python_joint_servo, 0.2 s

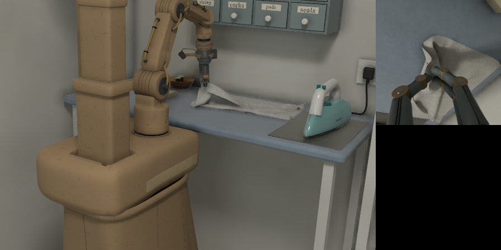R joints -2 17 91 -21 76 -55, 394 13 88, 13 1 -99, 81 58 11, 0, tips 0 -16 120, 10 -5 121, -10 -5 121. Torso joints 370. Camera -1126 -861 472, 81 50 -30, 53 -85 3
arm.servo_j([-0.031, 0.297, 1.592, -0.366, 1.324, -0.959])
arm.gripper.move(0.000)
arm.move_thumb(0.000, -0.016, 0.120)
arm.move_index(0.010, -0.005, 0.121)
arm.move_middle(-0.010, -0.005, 0.121)
torso.move(0.370)

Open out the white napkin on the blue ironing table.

arm.servo_j([-0.066, 0.331, 1.543, -0.320, 1.217, -0.775])
arm.move_thumb(0.000, -0.009, 0.118)
arm.move_index(0.010, -0.009, 0.119)
arm.move_middle(-0.010, -0.009, 0.118)
